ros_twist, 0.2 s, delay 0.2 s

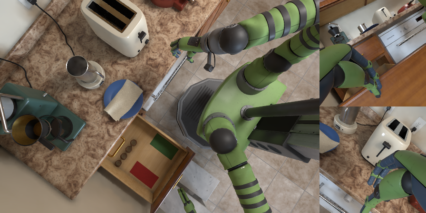R 417 59 613, 0 0 -100, 98 18 0, 47, tips 15 10 146, 23 72 144, 6 71 144. L 2 592 233, 63 -24 -74, -69 27 -67, 0, tips 15 -35 146, 23 -45 144, 7 -45 144. Camera 348 333 1313, 5 -7 -100, -81 -59 0

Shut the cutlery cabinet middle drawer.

right_twist: {linear: {x: 0.000, y: 0.000, z: 0.000}, angular: {x: 0.00, y: 0.00, z: 0.00}}
right_gripper: {position: 0.047}
right_thumb: {thumb_x: 0.000, thumb_y: 0.000, thumb_z: 0.000}
right_index: {index_x: 0.000, index_y: 0.000, index_z: 0.000}
right_middle: {middle_x: 0.000, middle_y: 0.000, middle_z: 0.000}
left_twist: {linear: {x: 0.028, y: -0.003, z: -0.104}, angular: {x: -0.01, y: -0.02, z: 0.00}}
left_gripper: {position: 0.000}
left_thumb: {thumb_x: 0.000, thumb_y: 0.000, thumb_z: 0.000}
left_index: {index_x: 0.000, index_y: 0.000, index_z: 0.000}
left_middle: {middle_x: 0.000, middle_y: 0.000, middle_z: 0.000}
